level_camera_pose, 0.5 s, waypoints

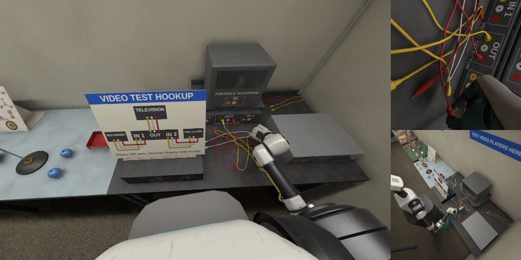R 376 592 410, 69 57 45, -67 28 69, 0, tips 16 36 124, 16 57 126, 6 45 63, -10 43 56, -22 42 51. Base. Head -9 52. Camera 661, 0 80 60, 100 0 0
R594648352569557545433528569000t500500500i500500500m500500500r500500500l500500500 B500500500 E500500

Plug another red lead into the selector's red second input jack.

R594649359557554562418538542000t500512496i502487495m500500499r500499500l500500499
